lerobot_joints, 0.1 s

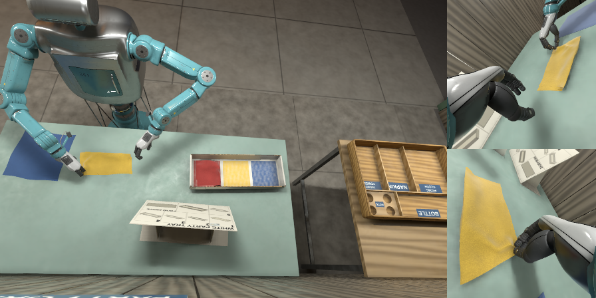R joints 49 29 -62 91 46 -54 7, 512 -73 823, 0 0 -100, 69 72 0, 0, tips 15 40 122, 21 55 124, 4 56 124. L joints 33 73 -50 126 46 -35 25, 433 241 912, 17 -12 -98, -80 56 -21, 45, tips 15 -16 124, 21 -77 126, 4 -77 126. Torso joints 325. Base. Camera 936 499 2076, -42 11 -90, -1 99 13
{"right_j1.pos": 49.4, "right_j2.pos": 28.6, "right_j3.pos": -62.0, "right_j4.pos": 90.8, "right_j5.pos": 45.9, "right_j6.pos": -54.2, "right_j7.pos": 6.5, "right_grip.pos": 0, "right_thumb_x.pos": 15.5, "right_thumb_y.pos": 40.2, "right_thumb_z.pos": 122.5, "right_index_x.pos": 21.0, "right_index_y.pos": 54.6, "right_index_z.pos": 124.3, "right_middle_x.pos": 4.4, "right_middle_y.pos": 55.8, "right_middle_z.pos": 123.9, "left_j1.pos": 33.0, "left_j2.pos": 73.2, "left_j3.pos": -50.3, "left_j4.pos": 126.0, "left_j5.pos": 45.8, "left_j6.pos": -34.7, "left_j7.pos": 24.8, "left_grip.pos": 47, "left_thumb_x.pos": 14.7, "left_thumb_y.pos": -16.5, "left_thumb_z.pos": 124.5, "left_index_x.pos": 20.8, "left_index_y.pos": -77.1, "left_index_z.pos": 125.7, "left_middle_x.pos": 4.0, "left_middle_y.pos": -76.7, "left_middle_z.pos": 125.5, "t1.pos": 324.8, "forward.pos": 0.0, "left.pos": 0.0, "turn_left.pos": 0.0}

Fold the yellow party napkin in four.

{"right_j1.pos": 51.3, "right_j2.pos": 29.4, "right_j3.pos": -61.7, "right_j4.pos": 92.6, "right_j5.pos": 49.2, "right_j6.pos": -56.2, "right_j7.pos": 4.3, "right_grip.pos": 32, "right_thumb_x.pos": 15.5, "right_thumb_y.pos": 20.2, "right_thumb_z.pos": 124.5, "right_index_x.pos": 21.0, "right_index_y.pos": 73.6, "right_index_z.pos": 125.3, "right_middle_x.pos": 4.4, "right_middle_y.pos": 73.8, "right_middle_z.pos": 124.9, "left_j1.pos": 32.9, "left_j2.pos": 73.2, "left_j3.pos": -50.3, "left_j4.pos": 126.0, "left_j5.pos": 45.8, "left_j6.pos": -34.7, "left_j7.pos": 24.8, "left_grip.pos": 47, "left_thumb_x.pos": 14.7, "left_thumb_y.pos": -16.3, "left_thumb_z.pos": 124.7, "left_index_x.pos": 21.0, "left_index_y.pos": -77.0, "left_index_z.pos": 125.9, "left_middle_x.pos": 4.0, "left_middle_y.pos": -76.8, "left_middle_z.pos": 125.5, "t1.pos": 324.8, "forward.pos": 0.0, "left.pos": 0.0, "turn_left.pos": 0.0}
